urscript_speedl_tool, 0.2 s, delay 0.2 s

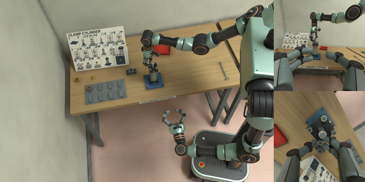R -30 1274 1053, 0 100 0, -45 0 -90, 14, tips 0 -16 146, 12 15 147, -12 15 147. L 92 1237 662, -16 -11 98, 99 0 16, 29, tips 0 24 129, 12 -23 131, -12 -23 131. Base. Camera 2317, -7 84 54, 100 9 0

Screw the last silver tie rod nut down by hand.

speedl(in_tool([0.000, 0.000, 0.000, 0.00, 0.00, 0.00]), a=5) # right
rq_move(254) # right
set_thumb([0.000, 0.011, 0.000]) # right
set_index([0.000, -0.011, 0.000]) # right
set_middle([0.000, -0.010, 0.000]) # right
speedl(in_tool([0.000, 0.000, 0.000, 0.00, 0.00, 0.00]), a=5) # left
rq_move(196) # left
set_thumb([0.000, 0.000, 0.000]) # left
set_index([0.000, 0.000, 0.000]) # left
set_middle([0.000, 0.000, 0.000]) # left
set_base([0.000, 0.000, 0.00])
